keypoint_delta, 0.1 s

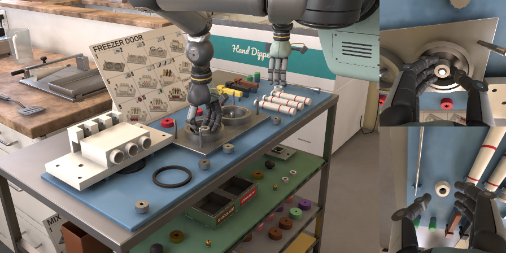R 319 501 1505, -1 100 -3, -36 -3 -93, 47, tips 0 -33 145, 23 32 146, 0 32 146, -23 32 146. L 23 518 1126, 3 100 4, -78 4 -63, 28, tips 0 23 145, 23 -17 146, 0 -23 147, -23 -17 146. Base. Camera 566, -2 42 91, 100 4 0

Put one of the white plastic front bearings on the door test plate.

R498518498499500496503501505t500500500i500499501m500499501r500499501 L500500500496501497503501503t500501500i500500499m500499500r500500500
